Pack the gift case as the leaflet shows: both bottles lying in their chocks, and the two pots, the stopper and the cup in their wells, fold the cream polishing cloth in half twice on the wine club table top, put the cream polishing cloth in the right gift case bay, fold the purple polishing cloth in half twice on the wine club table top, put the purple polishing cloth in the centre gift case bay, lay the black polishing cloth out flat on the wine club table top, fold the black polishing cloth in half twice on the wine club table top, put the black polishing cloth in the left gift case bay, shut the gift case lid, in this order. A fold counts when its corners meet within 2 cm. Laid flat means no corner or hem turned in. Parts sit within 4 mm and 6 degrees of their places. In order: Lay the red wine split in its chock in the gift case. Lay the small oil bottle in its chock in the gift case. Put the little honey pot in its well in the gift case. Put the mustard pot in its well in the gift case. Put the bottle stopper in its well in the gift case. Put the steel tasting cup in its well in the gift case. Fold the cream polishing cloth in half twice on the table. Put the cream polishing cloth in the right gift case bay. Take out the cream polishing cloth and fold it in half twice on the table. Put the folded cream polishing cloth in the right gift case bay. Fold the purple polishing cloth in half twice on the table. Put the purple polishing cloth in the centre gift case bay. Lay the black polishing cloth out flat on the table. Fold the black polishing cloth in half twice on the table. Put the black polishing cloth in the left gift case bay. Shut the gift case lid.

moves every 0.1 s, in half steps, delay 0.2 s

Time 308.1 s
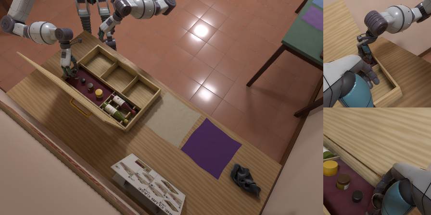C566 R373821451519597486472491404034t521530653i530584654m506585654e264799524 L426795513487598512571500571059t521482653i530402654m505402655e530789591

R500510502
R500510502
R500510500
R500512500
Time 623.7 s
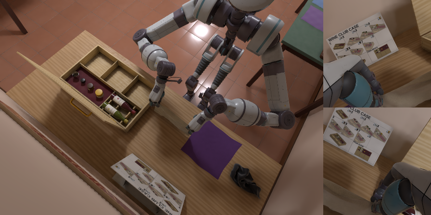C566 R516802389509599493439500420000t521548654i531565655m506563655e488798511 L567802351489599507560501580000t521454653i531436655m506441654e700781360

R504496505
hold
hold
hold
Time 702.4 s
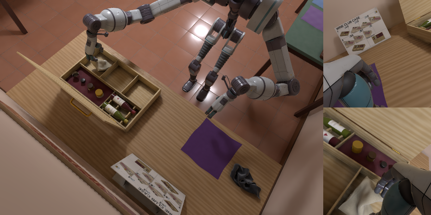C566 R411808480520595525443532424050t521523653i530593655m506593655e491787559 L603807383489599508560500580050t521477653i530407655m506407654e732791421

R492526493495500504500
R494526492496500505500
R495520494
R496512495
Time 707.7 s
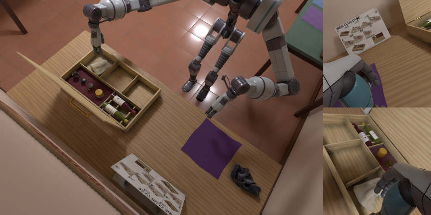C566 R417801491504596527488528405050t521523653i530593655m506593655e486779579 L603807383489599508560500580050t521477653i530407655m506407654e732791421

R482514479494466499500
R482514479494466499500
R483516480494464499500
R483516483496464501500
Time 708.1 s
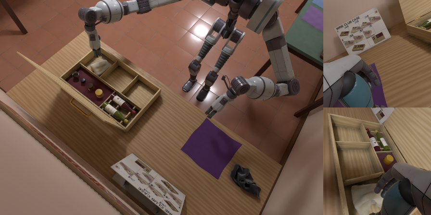C566 R412804487498597523513524404050t521523653i530593655m506593655e485777572 L603807383489599508560500580050t521477653i530407655m506407654e732791421

R483516483497466500500
R483516480497466500500
R481514481497464500500
R483514480496466498500
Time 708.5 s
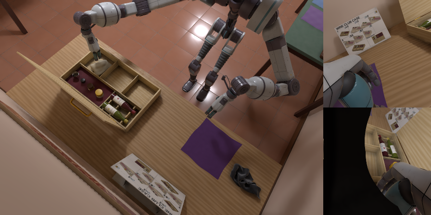C566 R409807483493598519537520409050t521523653i530593655m506593655e484773562 L603807383489599508560500580050t521477653i530407655m506407654e732791421

R485510486497474500500
R490508490498482501500
hold
R499500498
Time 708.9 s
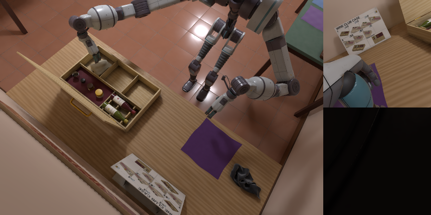C566 R405810480490598515556517419050t521523653i530593655m506593655e483766551 L603807383489599508560500580050t521477653i530407655m506407654e732791421

R500500500500500500500
hold
hold
R502508499495500504500t500499500i500501500m500501500
R503516500489498508500
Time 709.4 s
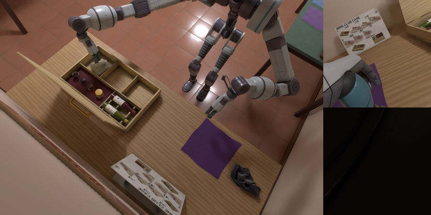C566 R405810479490598514558517420050t521523653i530593655m506593655e483764549 L603807383489599508560500580050t521477653i530407655m506407654e732791421

R504524502483498515500t500497500i500503500m500503500
R503524500480498517500t500499500i500501500m500501500
R504526499477498517500t500496500i500504500m500504500
R506528498477498517500t500499500i500501500m500501500
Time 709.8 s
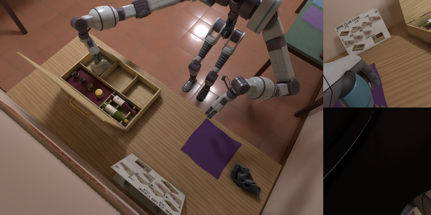C566 R405813479484598508557516420052t521522653i530594655m506594655e484771555 L603807383489599508560500580050t521477653i530407655m506407654e732791421

R506530498477498517500t500495500i500504500m500504500
R506530498477498517500t500499500i500501500m500501500
R503522500482498513500t500496500i500503500m500504500
R501514502489500508500i500502500m500502500
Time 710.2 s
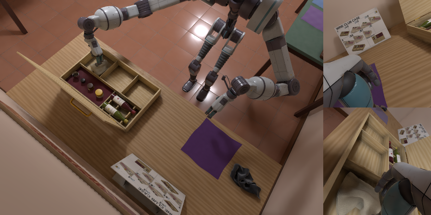C566 R406818478472596493557510418058t521519653i530597655m506597655e487782567 L603807383489599508560500580050t521477653i530407655m506407654e732791421

R500506500494500505500
hold
hold
hold
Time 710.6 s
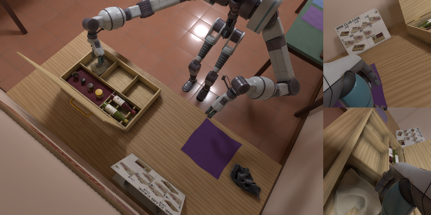C566 R406822477466593484557507418064t521516653i530600655m506600655e490787574 L603807383489599508560500580050t521477653i530407655m506407654e732791421

R500504500
R500508500
R500512500
R499512498
R499510498
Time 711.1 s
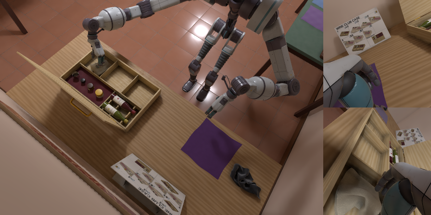C566 R406822477466592484557507418064t521516653i530600655m506600655e491788574 L603807383489599508560500580050t521477653i530407655m506407654e732791421

R500510500
R500512500
R500512500
R500510500
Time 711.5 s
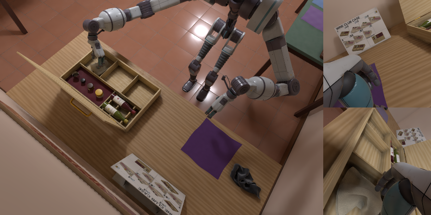C566 R406825477466592484557507418064t521516653i530600655m506600655e491788573 L603807383489599508560500580050t521477653i530407655m506407654e732791421

R500512500
R500512500
R499512498
R499512498
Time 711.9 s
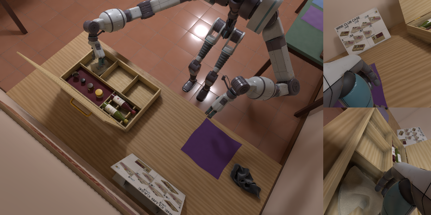C566 R406827477466592484557507418064t521516653i530600655m506600655e491789573 L603807383489599508560500580050t521477653i530407655m506407654e732791421

R500512497499500498500
R502512499
R500512500
R498512501
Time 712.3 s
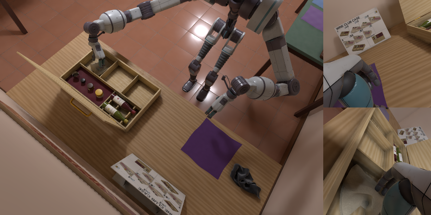C566 R405830477466593484557506418064t521515653i530600655m506600655e492790573 L603807383489599508560500580050t521477653i530407655m506407654e732791421

R500512500
R500512500
R500512500
R499512498
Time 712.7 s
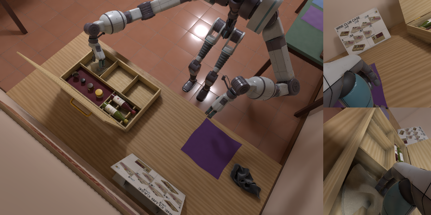C566 R405832477466593483557506418064t521515653i530600655m506600655e492790572 L603807383489599508560500580050t521477653i530407655m506407654e732791421

hold
R500504500
hold
hold
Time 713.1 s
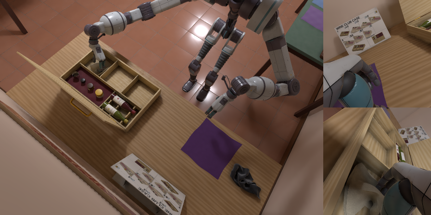C566 R405834476466593483557506418064t521515653i530600655m506600655e492791572 L603807383489599508560500580050t521477653i530407655m506407654e732791421

R500500500500502500500
R502500499500504500500
R503500500500508500500t500502500i500499500m500499500
R504500499501510502500t501505500i500498500
R506502501501514502500t500502500m500498500
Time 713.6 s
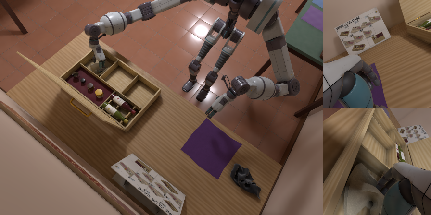C566 R406834477466593484555506417064t521516653i530600655m506600655e493791572 L603807383489599508560500580050t521477653i530407655m506407654e732791421

R507502500500514500500t500503500i500498500
R506502501500516500500t500508499i500494499m500496499
R504500499500516500500t500500499i500499500m500499500
R504500499501514502500t500505500i500496500m500497500
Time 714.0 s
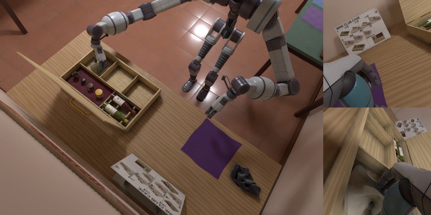C566 R407835477464593488547507412059t521519653i530598655m506599655e494793575 L603807383489599508560500580050t521477653i530407655m506407654e732791421

R507502500501514502500t500498500i500500501
R506502498500514500500i500499500
R505502496500516500500t500501500i500498500m500497500
R505500496500516500500t500506500i500496500m500498500
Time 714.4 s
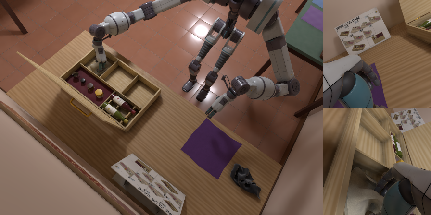C566 R408835477463592493537508407052t521523653i530595655m506595654e495795578 L603807383489599508560500580050t521477653i530407655m506407654e732791421

R506500495501514502500t500500501i500499500m500499500e504502512
R505500494500514500500t500502500i500497500m500497500
R505500494500514500500t500503500i500495500m500495500
R507502492500514500500
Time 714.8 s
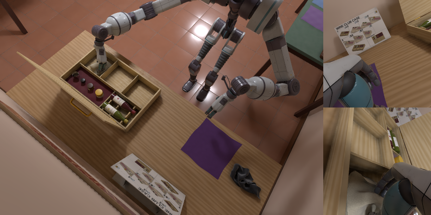C566 R409835476462592497527508404048t521524653i530592655m506593654e496797580 L603807383489599508560500580050t521477653i530407655m506407654e732791421

R505500494501512502500t500504500i500495500m500495500
R503502498500508500500t500504500m500496500
R502500499500504500500t500507499i500495499m500497499
Rt501516496i500489497m500495498
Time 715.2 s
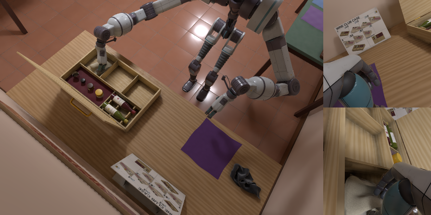C566 R410835475462592501517509402039t522528653i530586655m506588654e497798580 L603807383489599508560500580050t521477653i530407655m506407654e732791421

Rt500501500i500500501m500499500
Rt500499500i500500501
Rt500500501i500499500m500499500
Rt500503500i500496499m500497500
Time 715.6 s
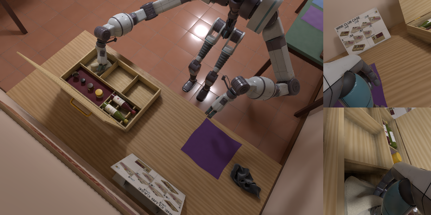C566 R410835475462592502516508402025t522537652i530581654m506584654e497798580 L603807383489599508560500580050t521477653i530407655m506407654e732791421

Rt500496501i500503500m500501500
Rm500502501
hold
hold
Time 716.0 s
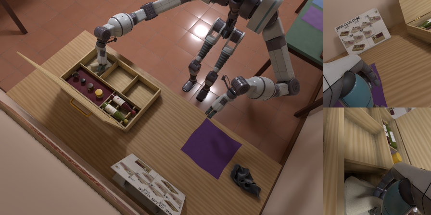C566 R410835475462592501516508402027t522535653i530581654m506583654e497798580 L603807383489599508560500580050t521477653i530407655m506407654e732791421

Ri500501500
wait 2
R500500500498498501500
R500502500496494501500
R498504501496488501500
R497504502494484502500
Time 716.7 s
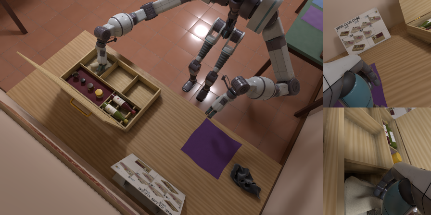C566 R410835475461592501517508402034t521531653i530585654m506585655e497798580 L603807383489599508560500580050t521477653i530407655m506407654e732791421

R497502502496482501500
R497502502496482498500
R496500501498480497500
R496502501499480498500
